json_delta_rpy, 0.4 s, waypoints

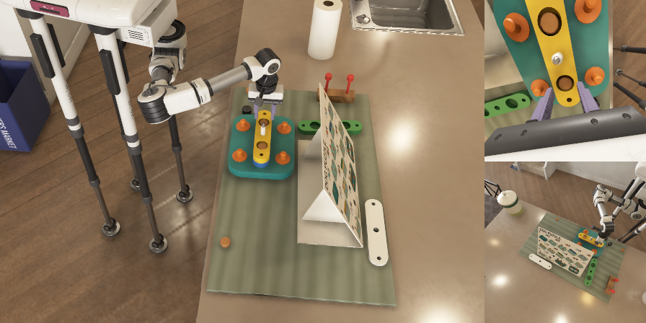R 630 -101 114, 0 0 -100, -97 -25 0, 44. Base. Camera 929 -1230 1226, -21 62 -76, 95 33 1

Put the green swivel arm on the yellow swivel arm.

{"arm": {"position": {"x": 17.2, "y": 29.8, "z": 25.6}, "rotation": {"roll": -2.6, "pitch": -3.4, "yaw": 11.8}, "grip": 0.46}, "base": {"forward": -0.1, "left": 0.0, "turn_left": 0.0}}
